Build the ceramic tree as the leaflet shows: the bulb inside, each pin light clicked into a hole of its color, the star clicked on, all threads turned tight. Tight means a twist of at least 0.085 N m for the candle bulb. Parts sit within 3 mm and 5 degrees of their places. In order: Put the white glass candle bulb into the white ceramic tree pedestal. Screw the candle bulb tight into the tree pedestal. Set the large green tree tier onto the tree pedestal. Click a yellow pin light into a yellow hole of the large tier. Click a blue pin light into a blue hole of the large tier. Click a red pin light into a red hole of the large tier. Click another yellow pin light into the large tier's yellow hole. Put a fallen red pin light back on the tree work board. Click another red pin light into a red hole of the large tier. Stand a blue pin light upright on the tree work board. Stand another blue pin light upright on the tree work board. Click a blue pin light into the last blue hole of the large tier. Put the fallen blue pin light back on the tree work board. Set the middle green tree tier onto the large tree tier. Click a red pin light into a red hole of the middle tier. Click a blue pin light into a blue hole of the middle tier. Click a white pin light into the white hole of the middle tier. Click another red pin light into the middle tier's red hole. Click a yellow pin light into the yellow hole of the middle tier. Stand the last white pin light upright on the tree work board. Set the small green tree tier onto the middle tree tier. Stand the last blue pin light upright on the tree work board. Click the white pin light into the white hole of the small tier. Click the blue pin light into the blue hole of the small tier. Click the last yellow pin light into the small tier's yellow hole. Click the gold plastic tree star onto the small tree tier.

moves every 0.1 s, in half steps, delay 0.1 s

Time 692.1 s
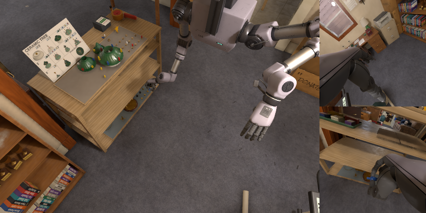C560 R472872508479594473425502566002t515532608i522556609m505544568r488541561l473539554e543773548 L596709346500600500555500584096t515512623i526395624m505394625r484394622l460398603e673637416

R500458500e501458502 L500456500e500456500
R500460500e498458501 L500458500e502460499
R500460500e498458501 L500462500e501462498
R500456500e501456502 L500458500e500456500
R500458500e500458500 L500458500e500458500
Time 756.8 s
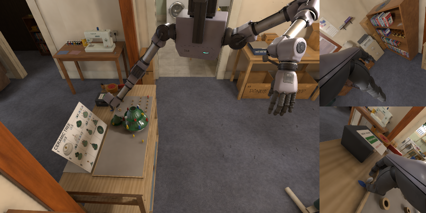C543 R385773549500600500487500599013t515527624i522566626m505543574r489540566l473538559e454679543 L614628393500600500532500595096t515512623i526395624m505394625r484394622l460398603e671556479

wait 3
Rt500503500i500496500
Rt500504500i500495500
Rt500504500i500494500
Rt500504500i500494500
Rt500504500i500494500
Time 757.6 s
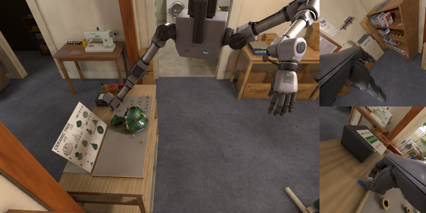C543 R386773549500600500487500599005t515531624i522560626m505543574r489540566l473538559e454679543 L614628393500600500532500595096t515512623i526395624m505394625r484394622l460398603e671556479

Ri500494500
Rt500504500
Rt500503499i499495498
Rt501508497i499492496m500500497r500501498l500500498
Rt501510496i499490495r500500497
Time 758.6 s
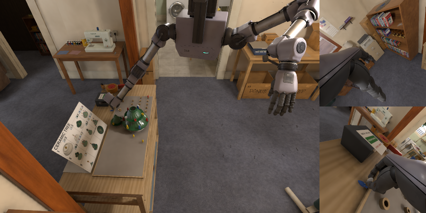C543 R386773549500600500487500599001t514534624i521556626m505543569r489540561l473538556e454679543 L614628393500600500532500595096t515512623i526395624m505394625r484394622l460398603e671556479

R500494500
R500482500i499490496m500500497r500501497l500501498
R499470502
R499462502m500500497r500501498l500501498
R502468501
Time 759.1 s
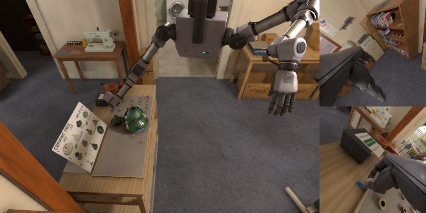C543 R386768549499600500487500599001t514534624i521555626m505543565r488541557l473539552e455679553 L614628393500600500532500595096t515512623i526395624m505394625r484394622l460398603e671556479

hold
R501496498m500501499r500502499l500501499
R501500498
hold
R504494493501490498500
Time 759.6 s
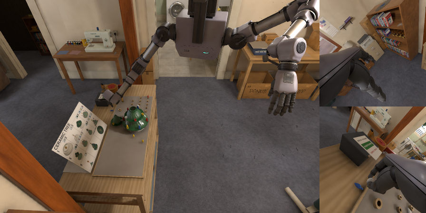C543 R386765549500600500487500599001t514534624i521555626m505544563r488543556l472540551e454678556 L614628393500600500532500595096t515512623i526395624m505394625r484394622l460398603e671556479

R512482478501472498500
R521474466500454500500
R530474458498444499500
R533476453498440499500
R532474451500438500500
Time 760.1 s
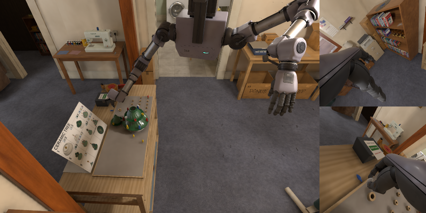C543 R391760541500600500455500589001t514534624i521555626m505544563r488543556l472540551e458679567 L614628393500600500532500595096t515512623i526395624m505394625r484394622l460398603e671556479

R531474453500438500500
R531476453498438499500
R531478454498438499500
R531476454498436499500
R530476456498438499500t503510497m500501500l500501500
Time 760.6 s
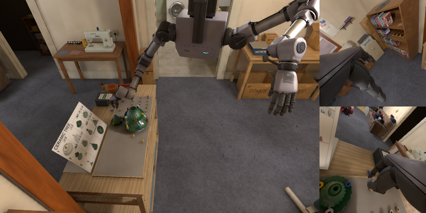C543 R399754529500600501414500551001t514534624i521555626m505544563r488543556l472540551e464678579 L614628393500600500532500595096t515512623i526395624m505394625r484394622l460398603e671556479

R530476456498438499500
R531476454500438500500
R529476454500436500500
R529476454498438499500
R531474453498438499500
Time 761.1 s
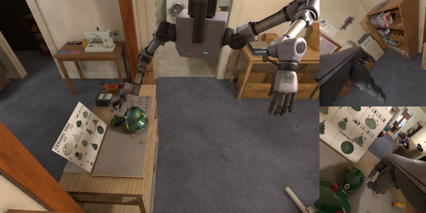C543 R408747516500600501400500491002t515534624i521556626m505545563r488543556l472541551e465673589 L614628393500600500532500595096t515512623i526395624m505394625r484394622l460398603e671556479

R533474453499438498500
R531474453499438498500
R530476456498438499500
R531474454498436499500
R530474456501438498500
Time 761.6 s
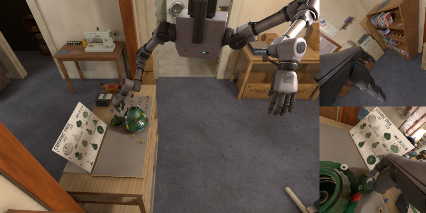C543 R415741505500600500417500444002t515534624i521556626m505545563r488543556l472541551e462669593 L614628393500600500532500595096t515512623i526395624m505394625r484394622l460398603e671556479

R529474452501438498500
R529476454499438498500
R527476453498438499500
R522482458500444500500
R521492460501454498500
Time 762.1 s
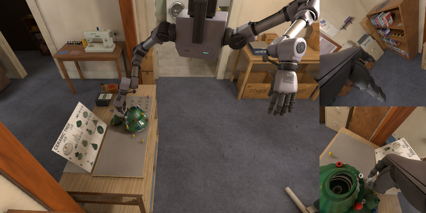C543 R423734493499600500460500409002t515534624i521556626m505545563r488543556l472541551e454663592 L614628393500600500532500595096t515512623i526395624m505394625r484394622l460398603e671556479

R516498471499468498500
hold
hold
hold
hold
hold
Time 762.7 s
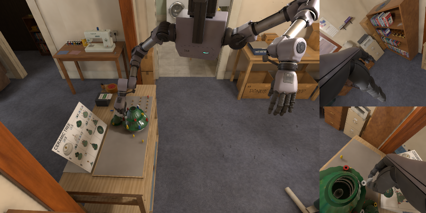C543 R426734488500600500477500403002t515534624i521556626m505545563r488543556l472541551e452664588 L614628393500600500532500595096t515512623i526395624m505394625r484394622l460398603e671556479

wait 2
R504510499t503513496i499487494
R508518500t503514496i499486494
R508520500
R504516501
R501512498
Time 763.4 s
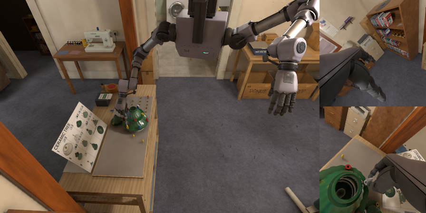C543 R427737488500600500477500403002t515534624i521555625m505545563r488543556l472541551e456668587 L614628393500600500532500595096t515512623i526395624m505394625r484394622l460398603e671556479

R501510498
R501508498
hold
hold
hold
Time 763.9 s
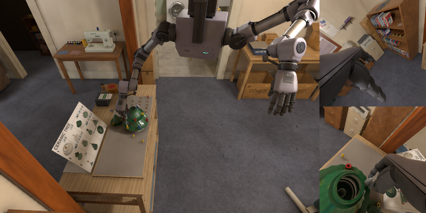C543 R427738488500600500477500403001t515534624i521555625m505545563r488543556l472541551e457669586 L614628393500600500532500595096t515512623i526395624m505394625r484394622l460398603e671556479

R499506502
R501508502
R503508503
R505510503
R503510505
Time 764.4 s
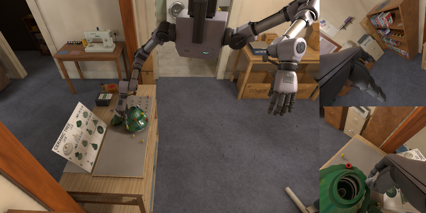C543 R427739488500600500477500403001t515534624i521555625m505545563r488543556l472541551e458669586 L614628393500600500532500595096t515512623i526395624m505394625r484394622l460398603e671556479

R501510504
R501510502
R501510502
R503510503
R503512503
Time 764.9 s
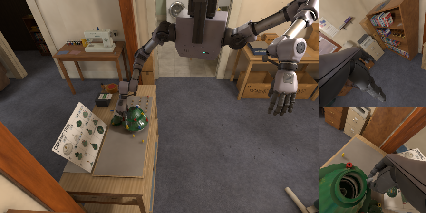C543 R427740488500600499477500403001t514534624i521555625m505545563r488543556l472541551e458670586 L614628393500600500532500595096t515512623i526395624m505394625r484394622l460398603e671556479

hold
hold
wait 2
R505510505
hold
hold
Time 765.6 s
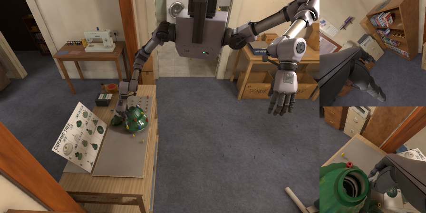C543 R427740488500600499477499403001t514535624i521555625m505545563r488543556l472541551e459670586 L614628393500600500532500595096t515512623i526395624m505394625r484394622l460398603e671556479

hold
R505512505
hold
hold
Rt506513496
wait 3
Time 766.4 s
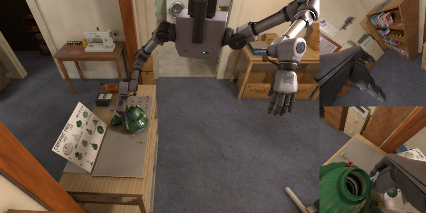C543 R427741488500600499477499403001t514535624i521556625m505545563r488543556l472541551e459671586 L614628393500600500532500595096t515512623i526395624m505394625r484394622l460398603e671556479

R505512505
hold
hold
hold
R505504503
R503500503
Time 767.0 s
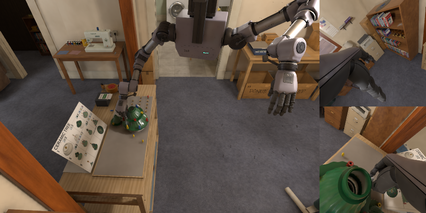C543 R427741488500600499477499403000t514535624i521556625m505545563r488543556l472541551e459671586 L614628393500600500532500595096t515512623i526395624m505394625r484394622l460398603e671556479

R501498502
R500498500
hold
hold
hold
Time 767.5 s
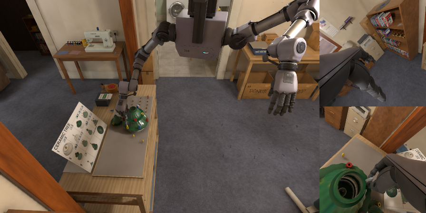C543 R427740488500600500477500403001t515534624i521556625m505545563r488543556l472541551e458670586 L614628393500600500532500595096t515512623i526395624m505394625r484394622l460398603e671556479

R500500500
R500496500
hold
hold
hold
R500500500
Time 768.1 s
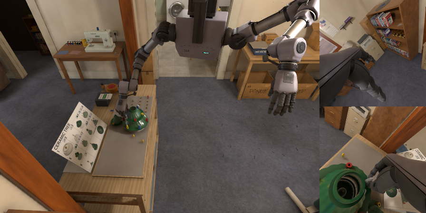C543 R427739488500600500477500403001t516534624i521556625m505545563r488543556l472541551e457669586 L614628393500600500532500595096t515512623i526395624m505394625r484394622l460398603e671556479

R502502501
R504504501
R503506503
R503508503t503514495
R503508503
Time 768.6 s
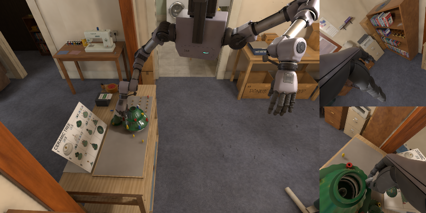C543 R427740488500600499477500403001t516534624i521556625m505545563r488543556l472541551e458670587 L614628393500600500532500595096t515512623i526395624m505394625r484394622l460398603e671556479

R503510503
R503512503
hold
R503512505
R503514505
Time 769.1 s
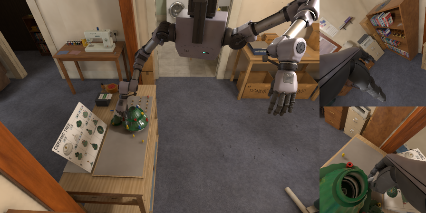C543 R427740488500600499477499403001t515535623i521556625m505545563r488543556l472541551e459670586 L614628393500600500532500595096t515512623i526395624m505394625r484394622l460398603e671556479

hold
R505514505
hold
hold
R505512505
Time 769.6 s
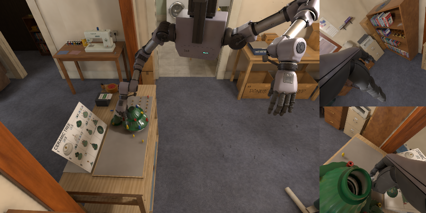C543 R427741488500600499477499403000t514536623i521556626m505545563r488543556l472541551e459671586 L614628393500600500532500595096t515512623i526395624m505394625r484394622l460398603e671556479

hold
hold
hold
Rt505511497
R505512505
hold
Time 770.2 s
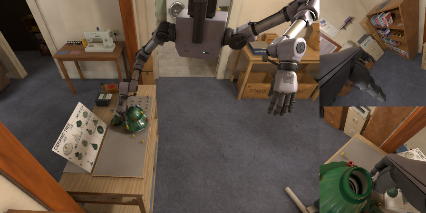C543 R427741488500600499477499403000t514536623i521556626m505545563r488543556l472541551e459671586 L614628393500600500532500595096t515512623i526395624m505394625r484394622l460398603e671556479

R507512506
hold
hold
hold
R504508507
R504506507
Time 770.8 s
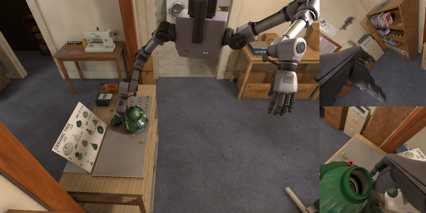C543 R427741488500600499477499403000t515536623i521556626m505545563r488543556l472541551e459671586 L614628393500600500532500595096t515512623i526395624m505394625r484394622l460398603e671556479

R504504507
R505504505
R503504505
R501504504
R501504504
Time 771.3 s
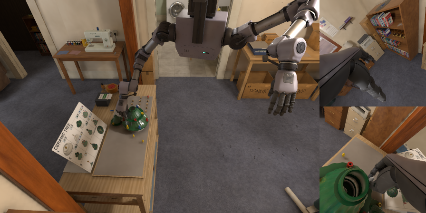C543 R427740488500600499477499403001t515535624i521556626m505545563r488543556l472541551e459670586 L614628393500600500532500595096t515512623i526395624m505394625r484394622l460398603e671556479

R499502502502500501500
R499502502
R498502501
R498502501t503514496
hold
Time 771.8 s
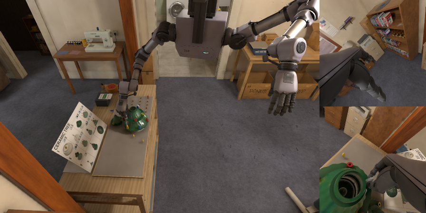C543 R427740489500600500477500403001t516534624i521556625m505545563r488543556l472541551e458670586 L614628393500600500532500595096t515512623i526395624m505394625r484394622l460398603e671556479

hold
Rt501507498i499493497
Rt501500500i500499500
Rt500499500i500501500
hold
Rt500499500i500501500
Ri500501500
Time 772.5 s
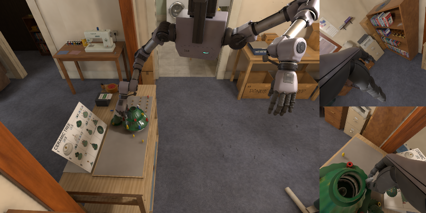C543 R427740489500600500477500403004t515532624i521557626m505545563r488543556l472541551e458670586 L614628393500600500532500595096t515512623i526395624m505394625r484394622l460398603e671556479

Rt500495500i500505500m500500501
Rt500493500i501510500m500499505r500498505l500498504
Rt500494500i501508500m500499506r500499505l500499504
Rt500498500m500500506r500499505l500499504
Rm500500506r500499505l500499504
Rt500501500m500499505r500499505l500499504
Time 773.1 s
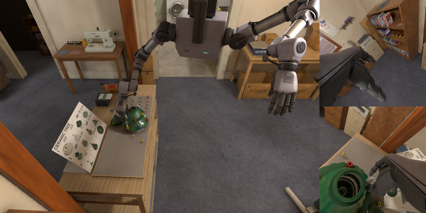C543 R427740489500600500477500403014t515526624i522566626m505544568r488542560l472539555e458670586 L614628393500600500532500595096t515512623i526395624m505394625r484394622l460398603e671556479

R494492507500496500500m500499504r500499504l500499503
R483476518500492500500l500499502
R469472537500480500500
R459484561501466498500
R457498567501460498500
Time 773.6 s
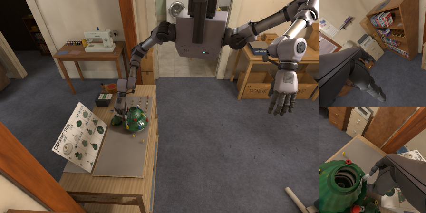C543 R423736494500600500487500401013t515527624i522567626m505544574r489541565l473538559e444653590 L614628393500600500532500595096t515512623i526395624m505394625r484394622l460398603e671556479

R464504557500466500500
R475508545500474500500
R480510542501478498500
R478508542501478498500
R480510544500476500500
